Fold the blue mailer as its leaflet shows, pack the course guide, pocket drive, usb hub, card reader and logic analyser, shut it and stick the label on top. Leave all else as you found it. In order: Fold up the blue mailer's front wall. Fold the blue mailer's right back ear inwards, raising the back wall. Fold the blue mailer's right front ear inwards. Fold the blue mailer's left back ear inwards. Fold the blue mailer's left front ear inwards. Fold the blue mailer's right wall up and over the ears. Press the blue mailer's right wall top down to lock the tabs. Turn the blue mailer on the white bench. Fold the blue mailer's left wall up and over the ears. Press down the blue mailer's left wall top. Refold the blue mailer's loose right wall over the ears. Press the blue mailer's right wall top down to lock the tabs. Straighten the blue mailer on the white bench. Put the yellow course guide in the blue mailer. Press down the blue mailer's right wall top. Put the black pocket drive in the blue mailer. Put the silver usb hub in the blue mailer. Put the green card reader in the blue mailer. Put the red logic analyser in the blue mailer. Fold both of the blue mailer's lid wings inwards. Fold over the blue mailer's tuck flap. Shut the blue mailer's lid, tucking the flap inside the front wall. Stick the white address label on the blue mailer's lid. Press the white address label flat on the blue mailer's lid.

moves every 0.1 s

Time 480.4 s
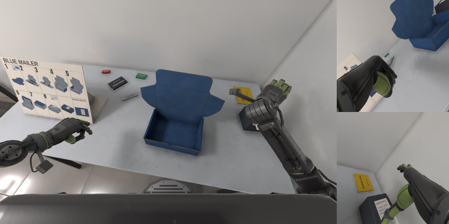C554 R600606345538585537562447558096t515464606i521630607m504631608r488631604l469625584e605606253 L414623312518594530451535420000t521456580i517452624m506456575r490460567l478461560e367551219 E500555

B526465551
B519475538
B509488519
hold
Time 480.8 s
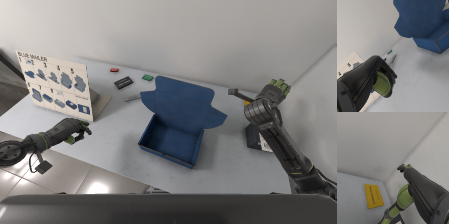C555 R598606343538585536562448559096t515464606i521630607m504631608r488631604l469625584e602607251 L413623311517594529451534420000t521456580i517452624m506456575r490460567l478461560e365551216 E500555

hold
hold
hold
hold
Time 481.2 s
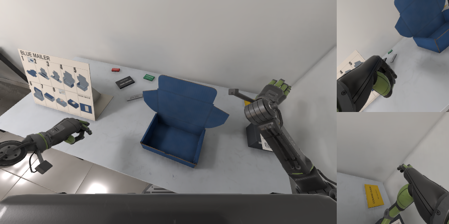C554 R599605344539585537561447558096t515464606i521630607m504631608r488631604l469625584e605607253 L414623312518594530451535420000t521456580i517452624m506456575r490460567l478461560e367551219 E500555

hold
hold
hold
R505503503499506503500t500503503i500496503m500496503r500497503l501497503
